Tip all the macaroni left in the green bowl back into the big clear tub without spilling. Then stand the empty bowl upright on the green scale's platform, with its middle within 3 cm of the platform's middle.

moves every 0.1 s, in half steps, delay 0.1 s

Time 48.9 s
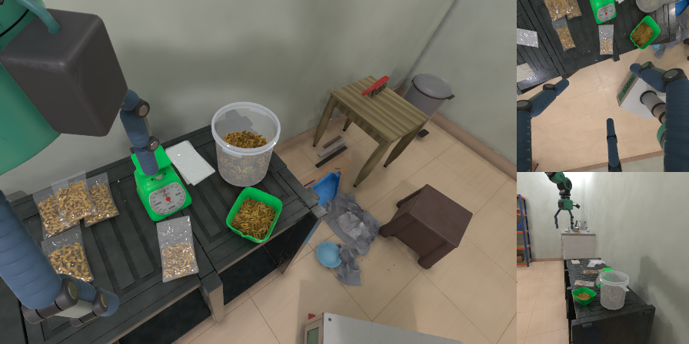C553 R466556278499600504552497585128e577430236

hold
R504504504500504500500
R510512508500510502500
R517522517502524504500
R527532525504538506500
R534540534504552510500
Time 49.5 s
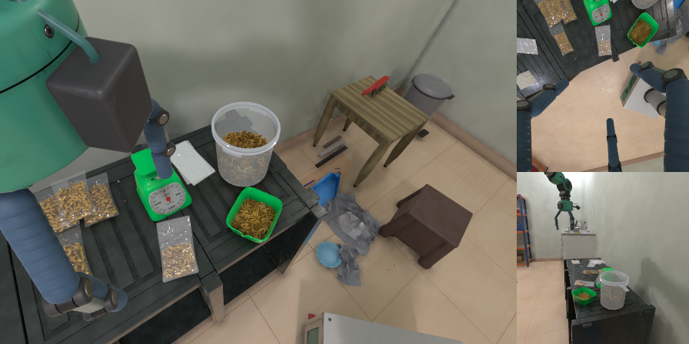C553 R469559280498600504562498579128e578430237

R542544538503566512500
R544542542501576514500
R542540542501578516460
R540538542499580518460
R542538538497580520460
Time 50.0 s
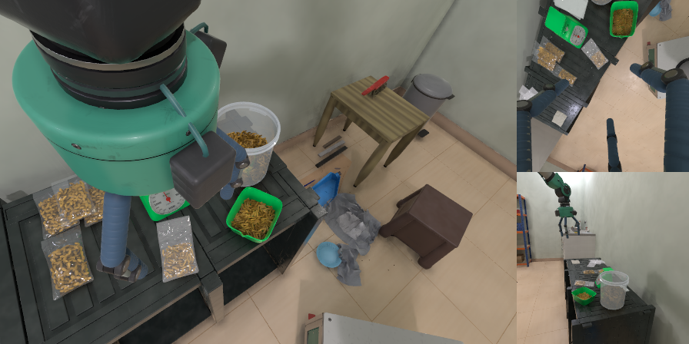C553 R479570291490599509596507528128e585431238

R538536538495580520500
R536536536495580520460
R534532534493580522460
R534532532491578524460
R534532532487578523460
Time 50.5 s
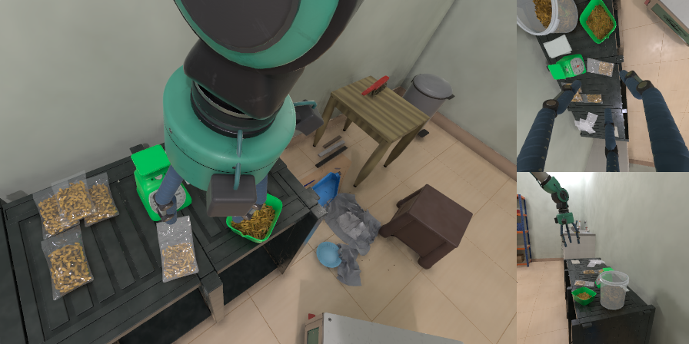C553 R488579300480597514587524457082e592433238

R532532532485578523464
R530530532483578523500
R533530530483576525500
R530530532481576525500
R533532530479574525500
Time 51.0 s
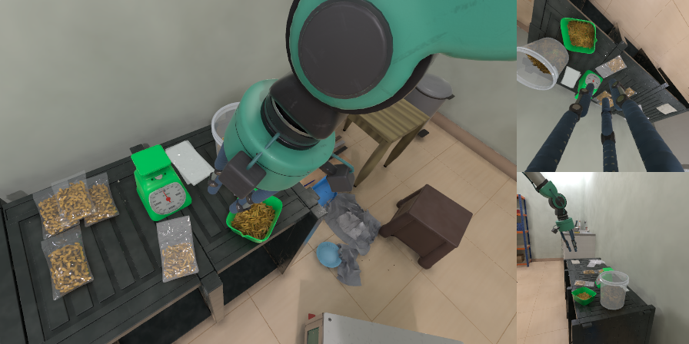C553 R496587308470594517533527410036e597435239

R531530530477574527500
R533530530475574527500
R533530530473572527500
R529530529473570527500
R529530527471568527500
